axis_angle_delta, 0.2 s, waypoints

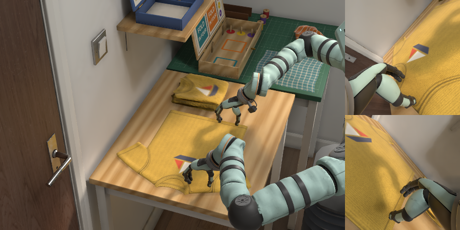R 523 -173 27, 0 0 -100, 100 0 0, 49, tips 13 9 105, 18 71 105, 4 71 105. L 523 156 26, 0 0 -100, -100 0 0, 50, tips 13 -9 105, 18 -71 105, 4 -71 105. Base. Camera 148 1362 1268, 28 -74 -61, -94 -35 -1

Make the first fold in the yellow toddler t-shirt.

right position: 0.0 0.0 -0.3; rotation: 0.24 -0.47 0.85 0.7; gripper: 5.0; thumb: 0.0 0.0 0.0; index: 0.0 0.0 0.0; middle: 0.0 0.1 0.0
left position: 0.0 0.1 -0.3; rotation: -0.80 -0.54 -0.27 0.1; thumb: 0.0 0.0 0.0; index: 0.0 0.0 -0.1; middle: 0.0 -0.1 0.0
base: 0.0 0.0 0.0
